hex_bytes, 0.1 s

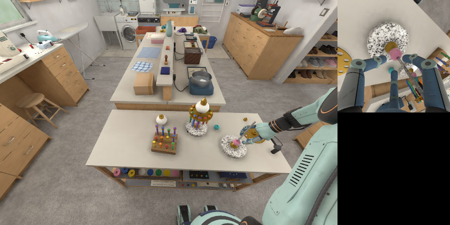R 454 626 347, -45 89 8, -88 -46 13, 41, tips 0 -27 145, 26 16 146, -24 16 147. Base. Camera 742, 0 75 66, 100 0 0

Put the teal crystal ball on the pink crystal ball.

7657CA7DB83480B80A9D38007ED801800800800800800800800800800
